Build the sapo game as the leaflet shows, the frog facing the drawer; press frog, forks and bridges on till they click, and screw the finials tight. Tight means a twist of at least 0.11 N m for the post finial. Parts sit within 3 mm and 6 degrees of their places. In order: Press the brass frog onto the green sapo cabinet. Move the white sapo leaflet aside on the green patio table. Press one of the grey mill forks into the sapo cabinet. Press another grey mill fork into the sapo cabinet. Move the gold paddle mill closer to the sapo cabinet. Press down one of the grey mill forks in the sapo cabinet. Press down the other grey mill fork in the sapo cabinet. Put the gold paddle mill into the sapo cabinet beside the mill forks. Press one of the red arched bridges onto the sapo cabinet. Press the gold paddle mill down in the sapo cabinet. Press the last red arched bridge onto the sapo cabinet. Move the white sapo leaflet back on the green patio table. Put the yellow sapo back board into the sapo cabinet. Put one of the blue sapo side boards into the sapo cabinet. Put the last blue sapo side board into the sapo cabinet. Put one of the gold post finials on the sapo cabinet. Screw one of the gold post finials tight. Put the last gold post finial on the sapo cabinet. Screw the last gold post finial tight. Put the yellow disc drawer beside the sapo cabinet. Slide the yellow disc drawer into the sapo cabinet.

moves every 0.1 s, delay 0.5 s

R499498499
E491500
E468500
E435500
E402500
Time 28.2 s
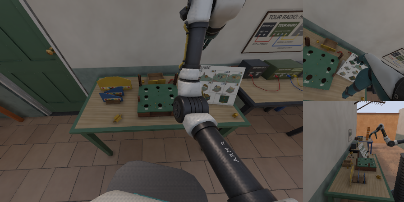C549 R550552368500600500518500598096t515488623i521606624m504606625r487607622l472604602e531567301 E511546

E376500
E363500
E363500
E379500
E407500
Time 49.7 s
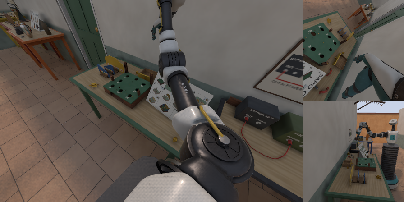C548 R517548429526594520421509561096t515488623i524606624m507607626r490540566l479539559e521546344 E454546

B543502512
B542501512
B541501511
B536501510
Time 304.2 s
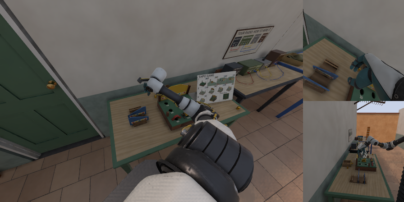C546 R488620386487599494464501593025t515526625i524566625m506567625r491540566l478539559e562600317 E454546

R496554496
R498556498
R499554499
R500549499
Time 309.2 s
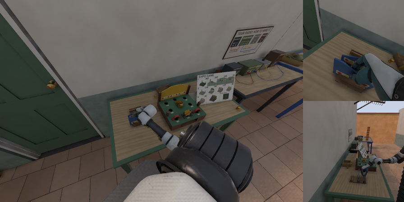C546 R470673369472595489464500593000t515539625i524555625m508554626r490540561l479540555e540627286 E454546

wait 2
Rm496489494r500501499l501498501
hold
Rl501498502
Rl501499502
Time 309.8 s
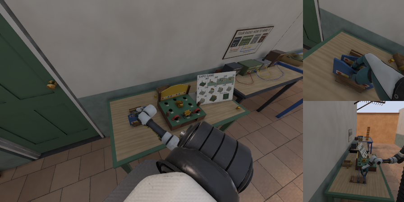C546 R470673369472595489464500593000t516539625i524554625m509554625r490541557l478541552e540627286 E454546

hold
hold
hold
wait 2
R499484501
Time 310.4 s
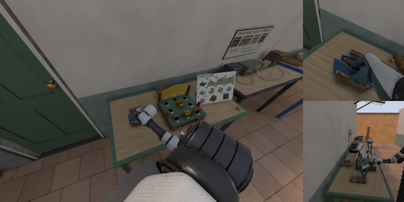C546 R470673369472595489464500593000t515539625i524555625m507554626r490542557l479538554e540627286 E454546

R499469501
R499455501
R500449500500500499500
R500445499
R499446498
R499445499
R500445500499500500500
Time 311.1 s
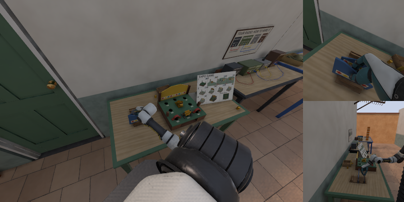C546 R470665369471595489464500593000t515539625i524555625m507555626r490542557l479538554e542626289 E454546

R503445501499503500500
R507449503500507500500
R514465506500512500500
R520482508500516500500
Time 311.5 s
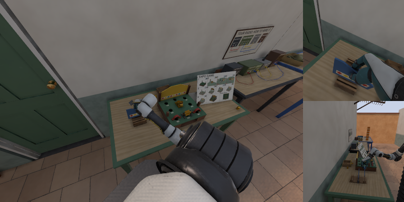C546 R470643369472595490464500593000t515540625i524555625m507555626r490542557l479538554e545622297 E454546

R522493510500519500500
R522496510500519500500
R521499510500519499500
R522499511500519499500
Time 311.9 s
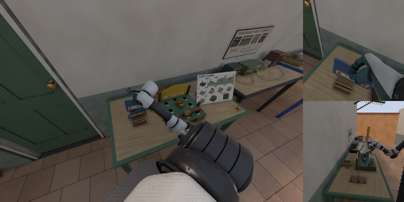C546 R473622371471595491471500596000t515540625i524555625m507555626r490542557l479538554e549615307 E454546

R522500511500519500500
R522500510500519500500
R522499510500519499500
R522499509500519499500
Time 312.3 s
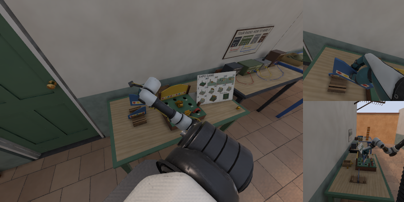C546 R482620375470595499496500600000t515540625i524555625m507555626r490542557l479538554e555612308 E454546

R521499509500519500500
R522499510500519500500
R521499510500519499500
R521498511501519499500
